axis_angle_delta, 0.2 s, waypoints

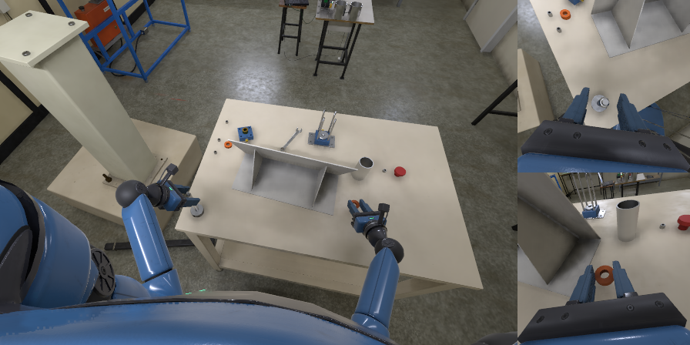R 538 -269 60, 85 24 -47, 27 -96 0, 33. L 422 318 133, 47 -33 -82, -58 -81 0, 52. Base. Head 11 57. Camera 99 13 870, 53 10 -84, 19 -98 0

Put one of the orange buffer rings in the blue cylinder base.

right position: 0.0 0.0 0.0; gripper: 2.3
left position: 0.0 -0.1 0.0; gripper: 1.2
